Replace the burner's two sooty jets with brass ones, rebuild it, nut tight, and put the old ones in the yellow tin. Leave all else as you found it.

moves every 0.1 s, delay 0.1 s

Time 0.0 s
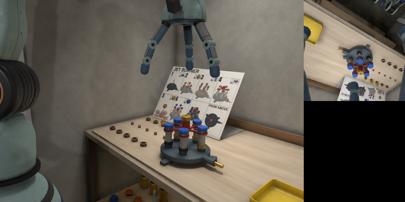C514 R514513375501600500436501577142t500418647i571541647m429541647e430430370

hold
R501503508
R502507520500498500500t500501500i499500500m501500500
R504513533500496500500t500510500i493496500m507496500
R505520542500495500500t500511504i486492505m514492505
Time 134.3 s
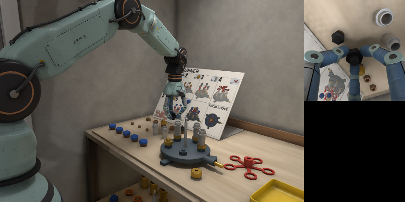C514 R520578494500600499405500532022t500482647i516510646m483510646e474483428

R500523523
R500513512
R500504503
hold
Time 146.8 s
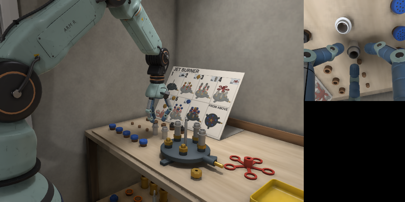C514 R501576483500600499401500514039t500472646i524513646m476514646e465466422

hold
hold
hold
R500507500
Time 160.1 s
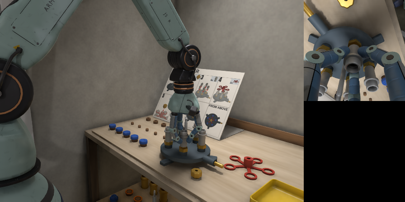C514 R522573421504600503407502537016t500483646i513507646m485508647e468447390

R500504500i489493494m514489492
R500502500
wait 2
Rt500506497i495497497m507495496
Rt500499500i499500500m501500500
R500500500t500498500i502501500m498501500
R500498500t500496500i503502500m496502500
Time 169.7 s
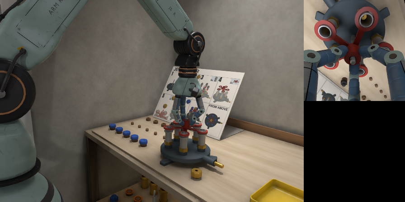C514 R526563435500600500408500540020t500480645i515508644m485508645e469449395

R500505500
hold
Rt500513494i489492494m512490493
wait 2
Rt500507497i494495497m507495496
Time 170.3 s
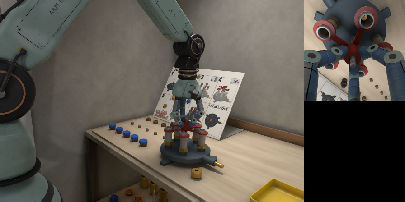C514 R526564435500600500409500540020t500479645i515508645m485508645e469449395

Rt500501500i500499500m501500500
R500500500t500499500i501500500m499501500
R500498500t500497500i503501500m497501500
R500493500t500497499
R500485499i502501499
R500476495500504500500i503502500m497502500
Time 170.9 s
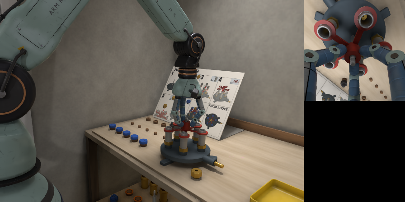C514 R526562435500600500408500540026t500476645i517509645m482509645e468448394

R501471488499509500500t500498501i505504501m495504501
R504479474500512500500t500497501i505504502m495504501
R505493461500515500500t500496501i505504502m495503501
R505512459500517500500t500497501i504502501
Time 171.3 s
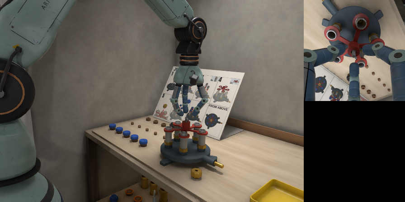C514 R527553426500600501415500553036t500473646i522513646m478513646e463443387

R505526462499517500500
R504535466499516500500m499501500
R503539470500516500500
R502542474500517500500
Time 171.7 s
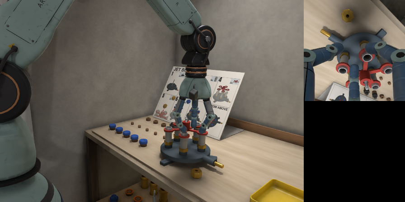C514 R529565410500600500432500573042t500471647i525514646m475514646e469446385

R502543478499516500500
R502537484499512500500
R501528489500509499500
R500516495500505499500
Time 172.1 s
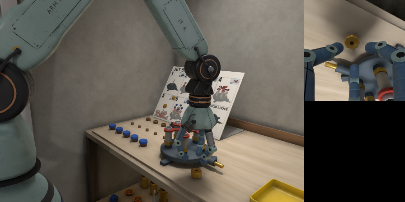C514 R530582401499600500449500586042t500471647i525514646m475515646e479452385

hold
R500500500
hold
R500501500
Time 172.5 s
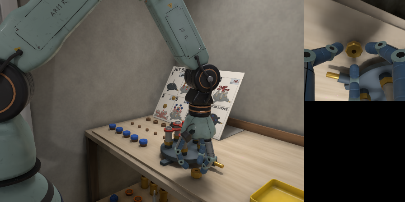C514 R530584401500600500451500587042t500471647i525514646m475515646e479453386

R501506500
R501511500
R501513500t500505499i495497499m505497499
R500512501t500502500i498499500m502499500
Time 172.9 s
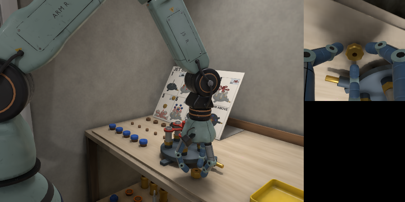C514 R530588401500600500451500587040t500472646i524514646m476514646e482455386

R500507501t500506498i493496498m506496498
R500502500t500499501i501501501m499500501
hold
Rt500503501i498499501m502499501
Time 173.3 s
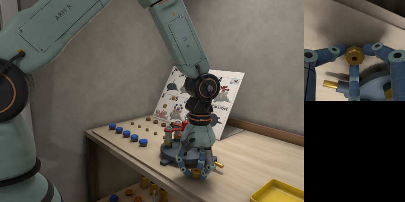C514 R530590401500600500451500587035t500474647i522513646m478513646e483456387

Rt500505500i496498500m504498500
Rt500506500i495497500
Rt500505500i495497500m501500500
Rt500503499i496498499m504498499
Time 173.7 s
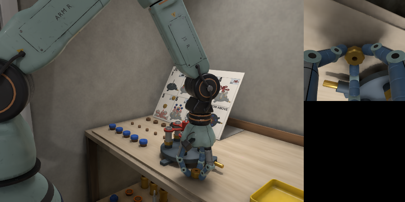C514 R530590401500600500451500587028t500479647i519511648m480512647e483456387

Rt500508496i490494495m511494495
Rt500511495i486492492m515491493
Rm514492493
hold
Rt500510495
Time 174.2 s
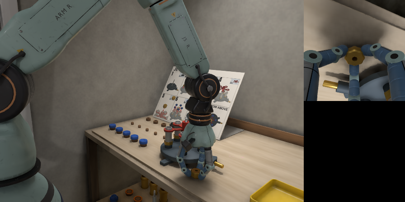C514 R530590401500600500451500587026t500480647i518510646m481510646e483456387

hold
hold
R500494500
R500488501500498500500
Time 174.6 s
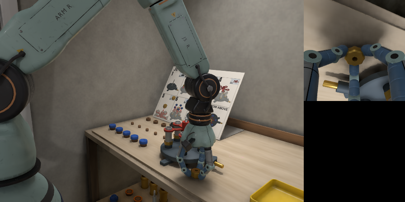C514 R530590401500600500451500587026t500480646i518511646m481510646e482456387

R500478503500491500500
R499469507500482500500
R499461513500472500500t500511495i485490492m515494493
R498459518500466501500t500512495i483489491m517493492
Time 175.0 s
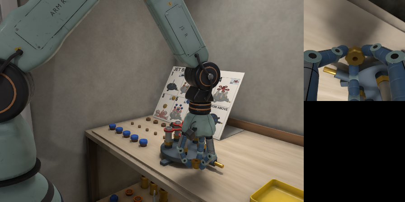C514 R530579403500600500435500576025t500480646i518511646m481510646e475449385

R498460522500464501500t500514494i481488489m519492491
R498461526500463500500
R498463530501463500500m518492491
R497468533500464501500i481489489
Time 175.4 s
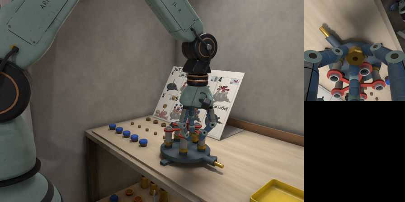C514 R529561413501600500405501530025t500481646i518511646m482510646e466444386

R496474538500463501500
R496481539501465501500
R497493534501472500500
R498504526500481500500
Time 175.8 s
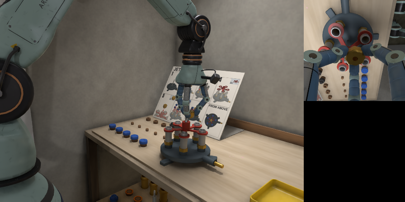C514 R527551429500600500403500477025t500481646i518511646m482510646e464445390

R499506514500490500500
R499503504
hold
hold
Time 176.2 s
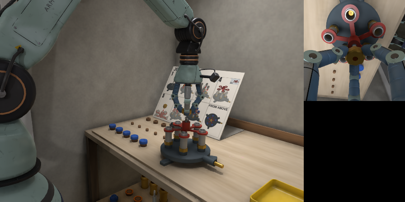C514 R526553434500600499406500465025t500481646i518511646m482510646e465446392

R501500500
R501501501
R501503501
R501504501
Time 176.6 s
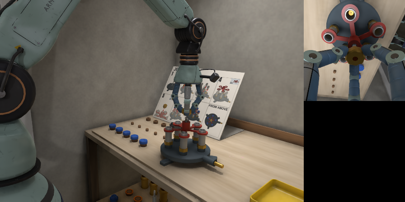C514 R526553435500600500406500465025t500481646i518511646m482510646e465446393

R501504500
R500504500
R499505500
R499505500
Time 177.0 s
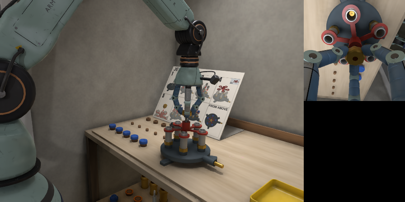C514 R527555435500600500406500465025t500481646i518511646m482510646e466447393

R500500500
R500499500m517493492
hold
hold
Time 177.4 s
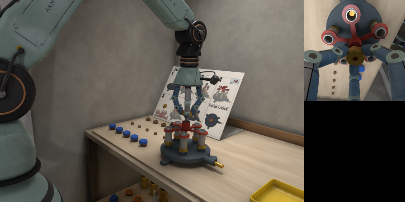C514 R527555435500600500406500465025t500481646i519510646m482510646e466447393

hold
hold
R499496500
R499492499
R500494500
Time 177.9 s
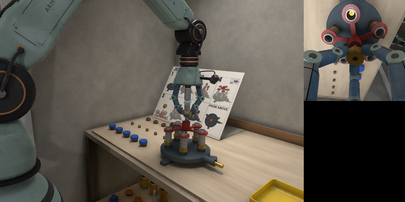C514 R527553435500600500406500465025t500481646i519510646m482510646e465446393

hold
hold
R500499500
hold
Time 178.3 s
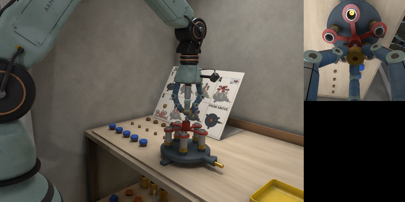C514 R527553435500600500406500465025t500481646i519510646m482510646e465446392

hold
R500501500m518494491
R500502499
R500504499
R500504500
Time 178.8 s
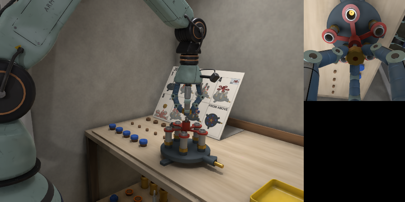C514 R527553435500600500406500465025t500481646i519511646m483511646e466446393

R500504500
R500505500
R500505500
R500500500t501512494m516492492
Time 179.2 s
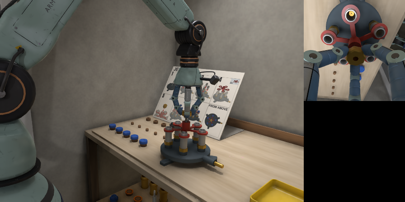C514 R527555435500600500406500465025t500481646i519510646m483511645e466447393

hold
R500500500
hold
hold
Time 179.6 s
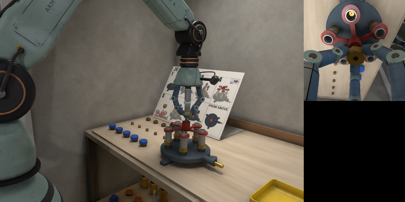C514 R527555435500600500406500465025t500481646i519510646m483511645e466447393

Rt501513494i479490488
hold
R500496500
R500492500
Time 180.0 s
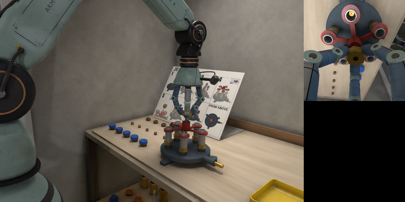C514 R527554435500600500406500465025t500481646i519511646m483511646e466447393

R500493500
hold
R500499500
hold
hold
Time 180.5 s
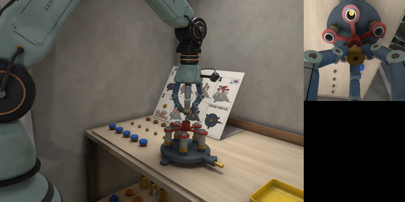C514 R527553435500600500406500465025t500481646i519511646m483511646e465446392

R500500501
R500501502
R500503501
R500505500
R500505500
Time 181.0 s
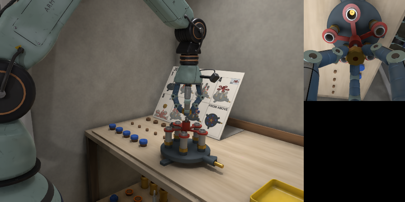C514 R527554435500600500406500465025t500481646i519511646m483511646e466447393

R500505500
R499505500
R499505500
R500505500
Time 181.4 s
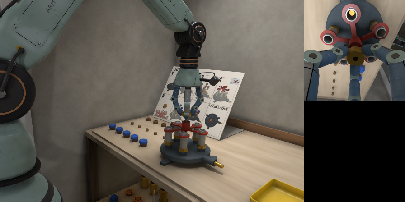C514 R526556435500600500406500465025t500481646i519511646m483511646e466447393

R500505500
hold
Rt501512494i479490488
hold
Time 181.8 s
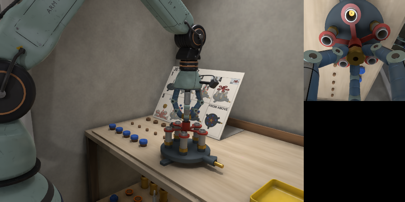C514 R527558435500600500406500465025t500481646i519511646m483511646e467448394

hold
R500500500
R500501500t501512494m516492492
Rt501512494
R500501500t501512494
Rt501512495
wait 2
R500501500500513500500
R501501500500528500500t501512494
R501501499500542500500t501512495
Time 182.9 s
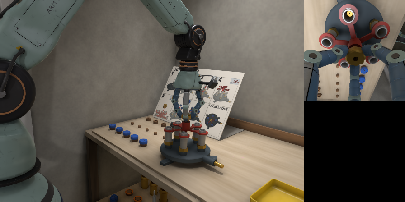C514 R527558435500600500401500484025t500481646i519511646m483511646e467448394

R501501499500550500500t501512495
R501501499500553500500t501512495
R501501498499555500500t501512495
R500501498499554500500t501512495
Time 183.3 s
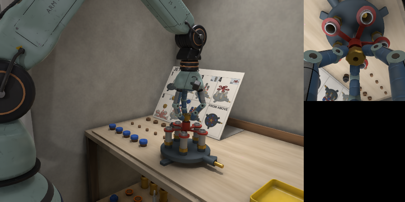C514 R527558435500600500419500558025t500481646i519511646m482511646e467448394

R500501498500555500500t501511495
R500501498500555499500t501511494
R500501498499554500500t501511495
R499500499499554500500t501511495
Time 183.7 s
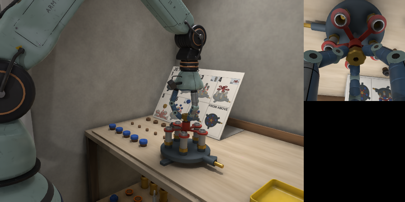C514 R527558434500600500488500599025t500482645i519512646m483511646e467447393

R499500498499555500500t501511495
R499501498500554500500t501511495
R499501499500554500500t501511495
R499500499499555500500t501511495
